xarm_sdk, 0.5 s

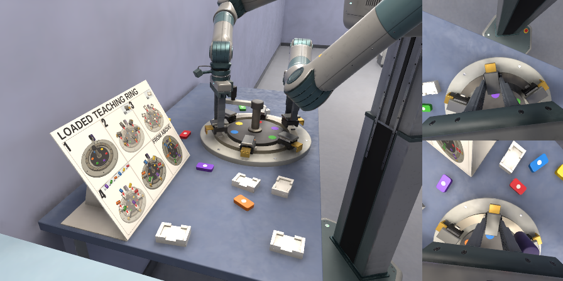R 512 -172 84, 0 0 -100, 5 -100 0, 38. L 216 -187 86, 0 0 -100, -5 100 0, 38. Base. Camera 730 850 546, -16 -87 -46, -98 17 1
right.set_servo_cartesian([512.3, -171.8, 83.5, -179.9, -0.1, 2.9])
right.set_gripper_position(253)
left.set_servo_cartesian([215.9, -187.4, 85.9, -180.0, 0.2, -177.1])
left.set_gripper_position(253)
base.move(0.0, 0.0, 0.0)

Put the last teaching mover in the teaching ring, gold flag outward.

right.set_servo_cartesian([514.6, -171.5, 74.1, -179.9, -0.1, 3.4])
right.set_gripper_position(192)
left.set_servo_cartesian([214.3, -186.2, 77.6, -180.0, 0.1, -177.1])
left.set_gripper_position(192)
